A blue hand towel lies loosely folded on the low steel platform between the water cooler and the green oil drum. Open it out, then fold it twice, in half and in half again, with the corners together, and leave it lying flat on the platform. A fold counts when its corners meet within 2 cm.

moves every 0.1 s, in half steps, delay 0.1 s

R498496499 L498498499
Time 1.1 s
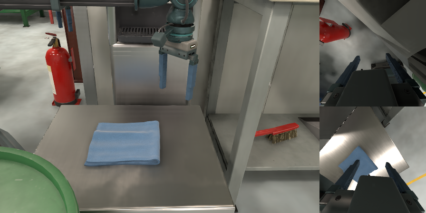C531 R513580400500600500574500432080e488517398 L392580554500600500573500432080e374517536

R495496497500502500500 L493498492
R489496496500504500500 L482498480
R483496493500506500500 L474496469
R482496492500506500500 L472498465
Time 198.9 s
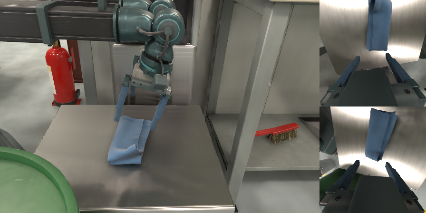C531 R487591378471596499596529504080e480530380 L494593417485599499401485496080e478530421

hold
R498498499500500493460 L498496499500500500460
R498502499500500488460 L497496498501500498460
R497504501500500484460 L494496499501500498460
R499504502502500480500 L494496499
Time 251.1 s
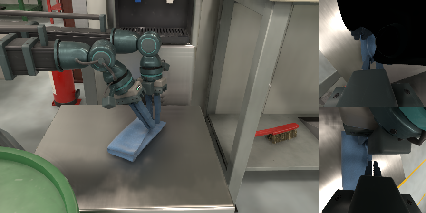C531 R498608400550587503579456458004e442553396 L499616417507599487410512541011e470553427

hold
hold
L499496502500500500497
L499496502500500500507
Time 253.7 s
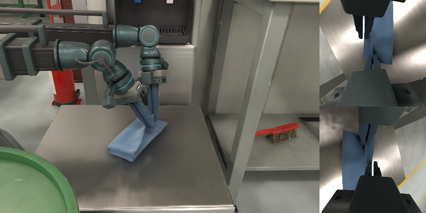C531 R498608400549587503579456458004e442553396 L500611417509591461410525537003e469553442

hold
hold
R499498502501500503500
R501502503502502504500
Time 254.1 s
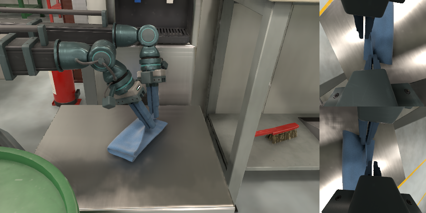C531 R498609401549587503580457457004e442553396 L500611417509591460410525536003e469553442

R502502504503502506500
R503504506505502507500
R503504506504500509500
R503504506506500510500
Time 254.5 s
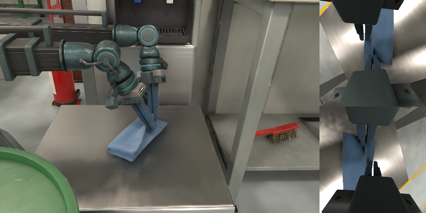C531 R499610402544589505581462455004e446554396 L500611417509591460410525536003e469554442

R506504506506502510500
R506504506506502510500
R505504507506502510500
R505504507505502512500
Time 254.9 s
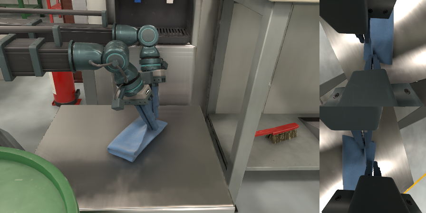C531 R500612403538592509583470453004e452554395 L500611417509591460410525536003e468554442

R505504507505502512500
R505502507507502511500
R504500505507502511500
R504500505505502512500
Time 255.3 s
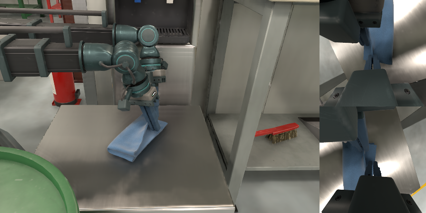C531 R501613404530595512585480451004e458554395 L500611417509591460410525536003e468554442

R506500506505502512500
R503498506506502510500
R504498505504502509500
R501498505504500509500
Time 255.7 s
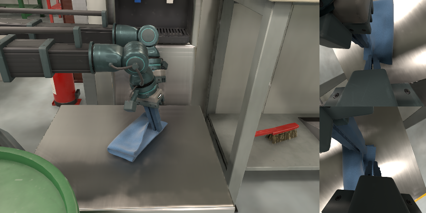C531 R502614406523596515585488449004e463554394 L500611417509591460410525536003e468554442

R504496505503500506500
R502496504503502506500
hold
hold
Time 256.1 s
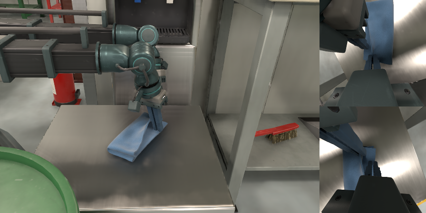C531 R503615406519597517585493448004e467554394 L500611417509591460410525536003e468554442

hold
R498498499 L498498499
R498506499e500512500 L498508499e501512498
R498514499e500520500 L500516500e500520500
R499514502e500518500 L500514500e500518500
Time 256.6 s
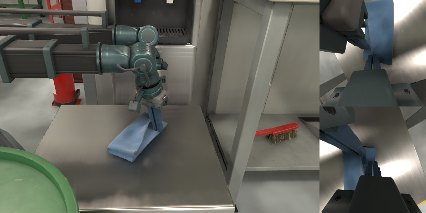C531 R503616406519597517585493448004e467556394 L499612417509591460410525536003e469556442

hold
hold
hold
hold
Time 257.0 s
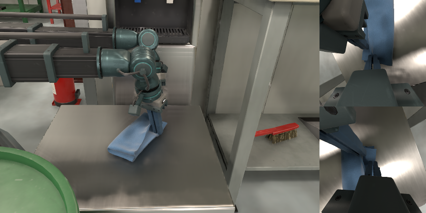C531 R503618406519597517585493448004e467557394 L500614417509591460410525536003e469557442

hold
L500498500
L503498499
L504498498
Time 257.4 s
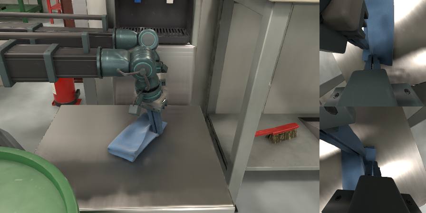C531 R503618406519597517585493448004e467557394 L500614417509591460410525536003e469557442

L505496496
L505496496
L505498496
L505498496
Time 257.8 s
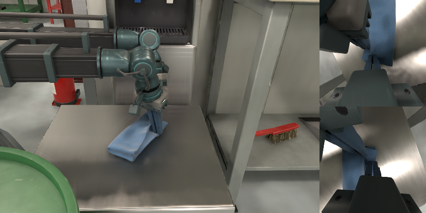C531 R503618406519597517585493448004e467557394 L501614416509591460410525536003e470557441

L505498496
L505496496
hold
L503496499
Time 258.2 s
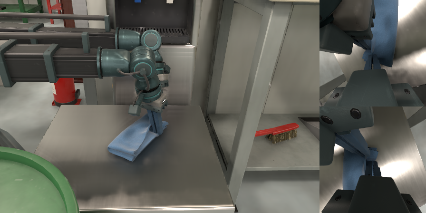C531 R503618406519597517585493448004e467557394 L502614415509591460410525536003e471557440

L501498498
L501498498
hold
hold
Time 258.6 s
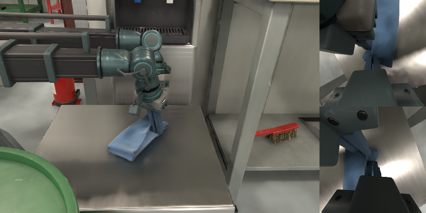C531 R503618406519597517585493448004e467557394 L502614415509591460410525536003e471557440

hold
L499496502500502496500
L499496502501502494500
L497496501501502491500
L498494499501502491500
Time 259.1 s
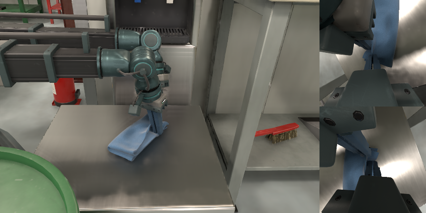C531 R503618406519597517585493448004e467557394 L502614415511591460411527537003e470557440

L500494500502502489500
L501494498502502489500
L500492500501502487500
L500492500501502487500
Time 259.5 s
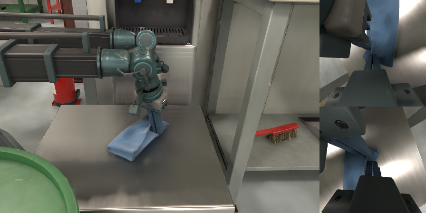C531 R503618406519597517585493448004e467557394 L502613415519590461415535539003e466557440

L499492502501502487500
L500492500502502489500
L497492501502502489500
L500492500502502489500
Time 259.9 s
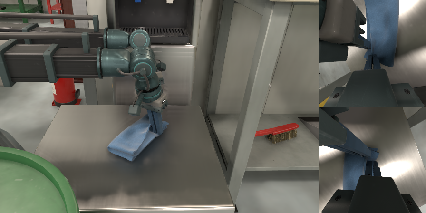C531 R503618406519597517585493448004e467557394 L502612415525589461418540540003e461557440

L498492499501502491500
L500492500500502493500
hold
hold
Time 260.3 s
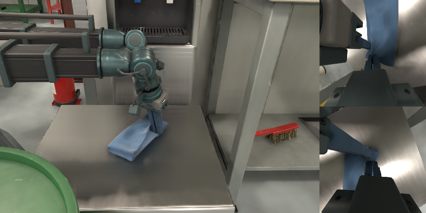C531 R503618406519597517585493448004e467557394 L502611415529587461421545542003e459557440

L500496500501500498500
hold
hold
L498498499500500500507
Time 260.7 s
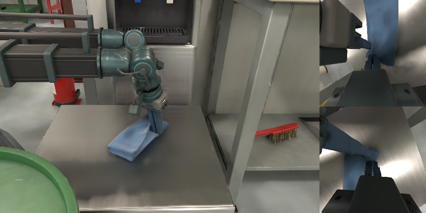C531 R503618406519597517585493448004e467557394 L502611415530587461421546542003e459557440

hold
hold
L499496502
hold
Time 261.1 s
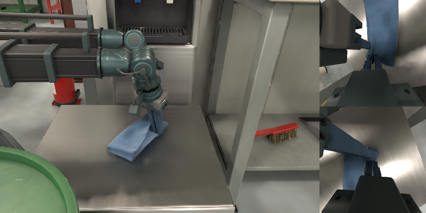C531 R503618406519597517585493448004e467557394 L502611415530587461421546542010e459557439

hold
L500498500500500500508
hold
L501498498500500500507
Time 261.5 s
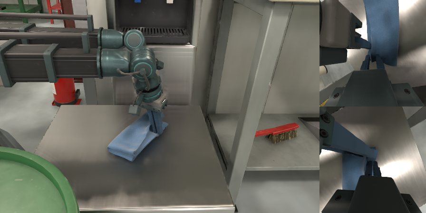C531 R503618406519597517585493448004e467557394 L502611415530587461421545542024e459557440

L502496497
L504496498500500500505
L505496499
L506498497
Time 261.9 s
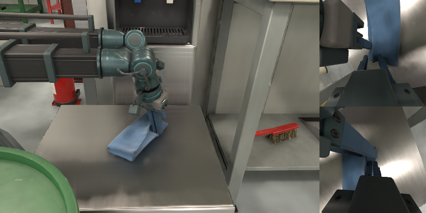C531 R503618406519597517585493448004e467557394 L503611414530587461421546542030e460557439

L506498497
L506496497
L504496498
L504496498
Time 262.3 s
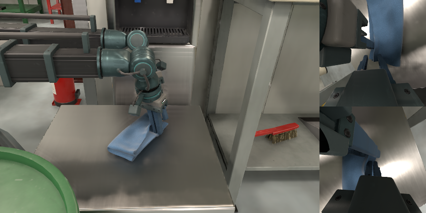C531 R503618406519597517585493448004e467557394 L505611413530587461421545542030e461557439

hold
hold
hold
R500492500 L497492501
R500478500e498482499 L497480501e500482500
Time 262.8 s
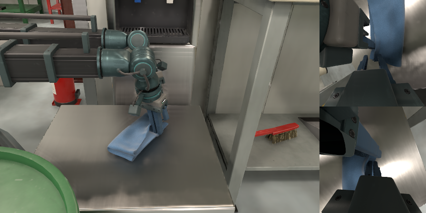C531 R503617406518597517585493448004e467556394 L505611413530587461421545542030e461556438

R498462499e498466499 L500462500e500466500
R497448501e497456498 L500448500e499456502
R497444501e497452498 L498444499e499452502
R499450502e500454500 L497450501e500454500
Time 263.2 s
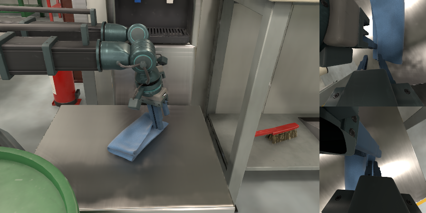C531 R503609406519597517585493448004e466548394 L505603413530587461421546542030e461548439

R500466500e502470501 L498466499e501470498
hold
R498496499
hold
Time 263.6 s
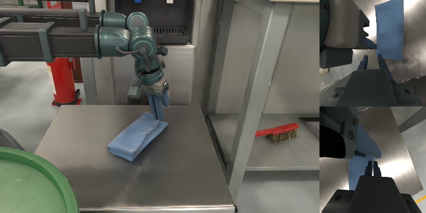C531 R503605406519597517585493448004e467544394 L505599413530587461421545542030e461544438

L499496502
hold
R499494497499498497500 L499496502500500500515
R499494490498498496500 L499500502503502502500
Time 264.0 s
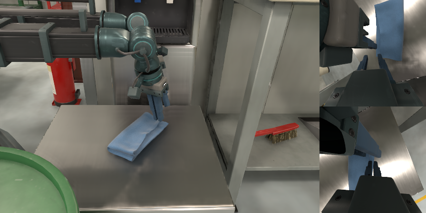C531 R503605406519597517585492449004e466544394 L505599414529587461421545542030e461544438

R499494481496498495500 L500504504507504504500
R501494475495496493500 L500506504509504505500
R501494470495496493500 L499506506508504507500
R501494466493496492500 L499508506509506508500
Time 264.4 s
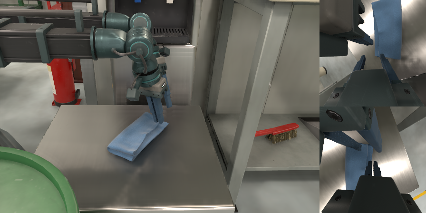C531 R503605401523596514586486451004e464544391 L505601415524591466421539547045e464544437

R503494463494494490500 L500508507512506507500
R502492462493494489500 L500508507512508507500
R502492462493494489500 L499508509511508509500
R503490460493494489500 L500506507513508510500
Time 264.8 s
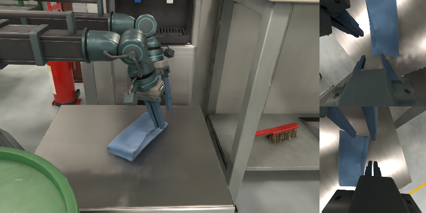C531 R504604394529595511587479455004e461544387 L506603416518594472421531553045e469544435

R504490458493494489500 L500506507513506510500
R504490458493496489500 L500506507514506508500
R502490457491496488500 L499504509512506507500
R501488459493494489500 L498504508511508509500
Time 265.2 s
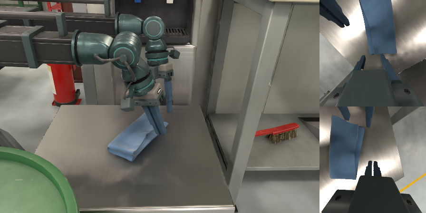C531 R505603384537593507586468461004e457544381 L506605418510598481423520560045e474544432

R501488459493494489500 L499502509511508509500
R503488460493494489500 L500502507511508509500
R500488463492496491500 L500500507512506507500
R500488468493496492500 L500500507512504507500
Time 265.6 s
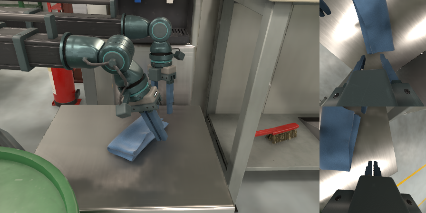C531 R505601376543590504585461465004e454544376 L506606420504599487425511565045e478544429

R501488470495496493500 L500498507509504508500
R501490475495496493500 L500498504506504506500
R499490481 L501496503505504503500
R501492491498498496500 L499496502
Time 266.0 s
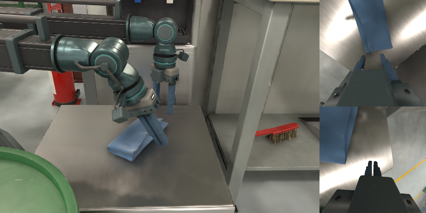C531 R506600371547588502584456469004e452544373 L506607421500600493426505567045e481544427

hold
hold
R497496501 L500496500500500500500
hold
hold
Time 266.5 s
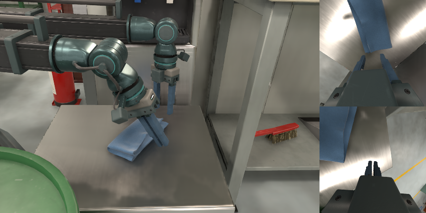C531 R506600371547588502584455470004e451544373 L507607421499600493427504568045e482544427

R498504499e503508499 L497504501e500508500
R498518499e503522499 L497518501e500522500
R500530500e503534499 L498530499e501534498
R500530500e502534501 L500530500e501534498
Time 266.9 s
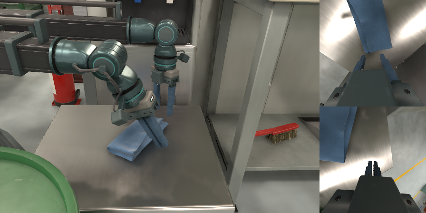C531 R506604371547588502584455470004e451548373 L506611421499600493427504568045e481548427

R499520502e502524501 L500520500e501524498
hold
hold
R498494499
